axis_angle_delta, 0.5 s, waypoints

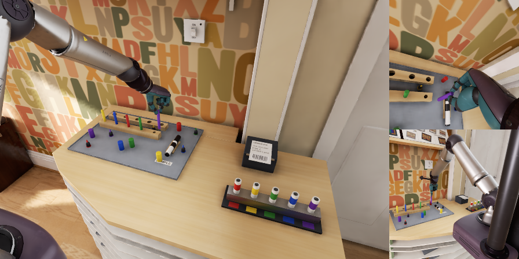R 709 -13 163, 0 0 -100, 90 -43 0, 0, tips 15 34 124, 17 55 126, 6 44 64, -10 41 58, -22 41 52. Base. Camera 18 -400 643, 76 26 -59, 32 -95 0

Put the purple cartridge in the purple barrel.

position: -4.3 -13.5 1.5; rotation: -0.01 0.00 -1.00 8.7; gripper: 0.0; thumb: 0.1 1.1 -0.3; index: 0.2 -1.1 -0.4; middle: 0.0 0.1 -0.2; ring: 0.0 0.1 -0.1; little: 0.0 0.1 -0.2
base: 0.0 -0.1 0.0
